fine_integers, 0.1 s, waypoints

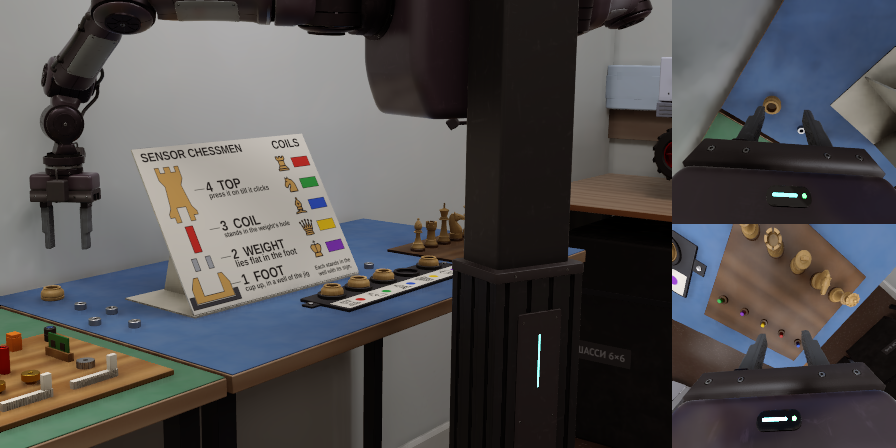R 440 -359 126, 0 0 -100, 87 -49 -1, 50. L 454 544 92, -1 0 -100, -56 -83 0, 54. Base. Camera -1252 905 429, 87 -46 -18, -46 -89 0
43963,-35883,12623,-27100,-15789,16,4980,45399,54435,9224,30010,-9177,-85,5438,0,0,0

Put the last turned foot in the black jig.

43931,-35866,12568,-27104,-15776,-90,4980,45079,57227,5452,30014,-9182,-46,5438,-20,-29,-1
